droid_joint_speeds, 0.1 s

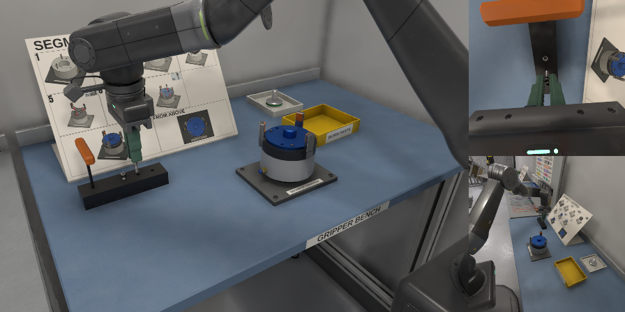R joints -41 57 49 0 75 -48, 607 387 79, 0 0 -100, 100 -1 0, 9. Torso joints 438. Base. Camera -38 579 459, 72 -48 -51, -55 -84 1

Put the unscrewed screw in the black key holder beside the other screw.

[0.01, 0.00, 0.09, 0.00, -0.09, -0.01, 1.00, 0.000, 0.000, 0.000, 0.00]
